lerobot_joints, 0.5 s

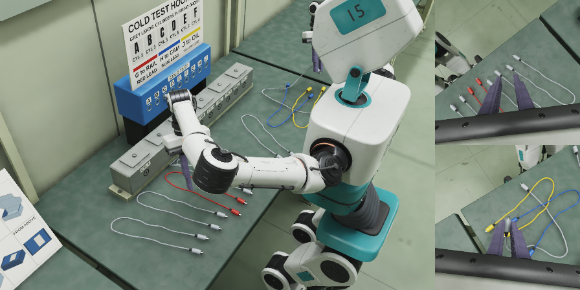R joints 91 72 -87 53 99 -115 -154, 363 -569 131, -31 29 -91, 66 75 1, 14. L joints 128 53 -124 101 -65 106 11, 371 347 201, -32 19 -93, 50 86 0, 27. Torso joints 305. Base. Camera -123 986 1103, 40 -61 -68, -83 -56 1
{"right_j1.pos": 90.6, "right_j2.pos": 71.9, "right_j3.pos": -87.3, "right_j4.pos": 53.4, "right_j5.pos": 99.4, "right_j6.pos": -115.5, "right_j7.pos": -154.3, "right_grip.pos": 11, "left_j1.pos": 128.3, "left_j2.pos": 53.0, "left_j3.pos": -124.1, "left_j4.pos": 101.4, "left_j5.pos": -65.0, "left_j6.pos": 105.6, "left_j7.pos": 10.7, "left_grip.pos": 21, "t1.pos": 305.1, "forward.pos": 0.0, "left.pos": 0.0, "turn_left.pos": 0.0}

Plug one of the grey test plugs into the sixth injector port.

{"right_j1.pos": 91.7, "right_j2.pos": 67.9, "right_j3.pos": -85.4, "right_j4.pos": 42.7, "right_j5.pos": 102.1, "right_j6.pos": -113.8, "right_j7.pos": -138.6, "right_grip.pos": 0, "left_j1.pos": 128.2, "left_j2.pos": 53.0, "left_j3.pos": -124.2, "left_j4.pos": 101.6, "left_j5.pos": -65.1, "left_j6.pos": 105.4, "left_j7.pos": 10.7, "left_grip.pos": 21, "t1.pos": 306.3, "forward.pos": -0.1, "left.pos": 0.0, "turn_left.pos": 0.0}
